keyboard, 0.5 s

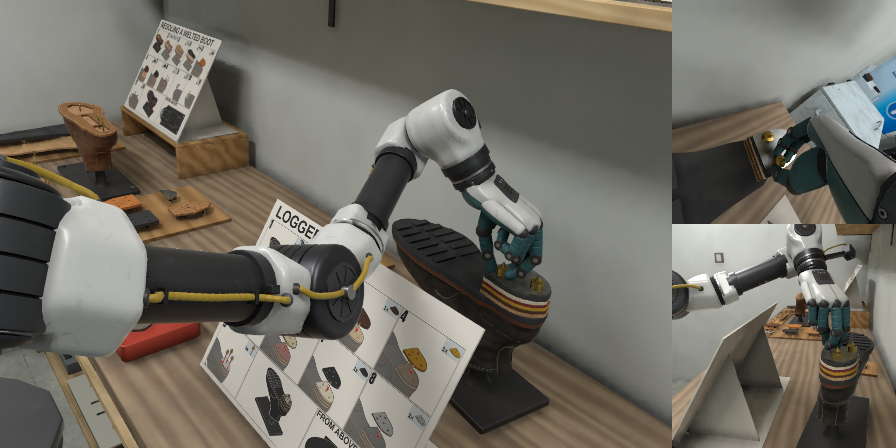R 252 420 743, 0 100 0, 93 0 -38, 11, tips 15 32 124, 24 59 125, 6 58 125, -10 43 56, -22 42 51. Base. Camera 658, 2 44 90, 100 -4 0

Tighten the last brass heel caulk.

> q52 z7 thumb 0 -5 0 index 0 5 0 middle 0 4 0 ring 0 -1 1 little 0 0 1
